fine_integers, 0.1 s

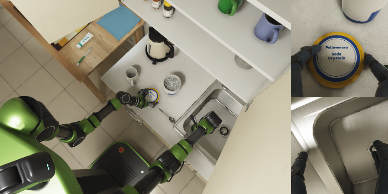R 599 -223 33, 8 5 -100, 97 -25 6, 126, tips 0 -75 146, 12 74 147, -12 74 147. L 566 129 18, 67 -1 -74, -6 -100 -5, 98, tips 0 58 145, 12 -44 148, -12 -69 144. Camera 289 -221 1489, 16 24 -96, 70 -71 -6
59897,-22260,3336,24768,19123,1378,12610,0,-7483,14560,1151,7361,14675,-1152,7361,14675,56638,12895,1773,-29068,1226,-11202,9790,0,5847,14522,1152,-4439,14756,-1151,-6868,14434

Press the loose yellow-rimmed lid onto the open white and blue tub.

59910,-22284,3320,24760,19120,1388,12610,0,-7483,14560,1152,7360,14675,-1151,7360,14675,56602,12868,1632,-29009,1297,-11148,8703,0,5447,14622,1151,-5339,14756,-1151,-5168,14734
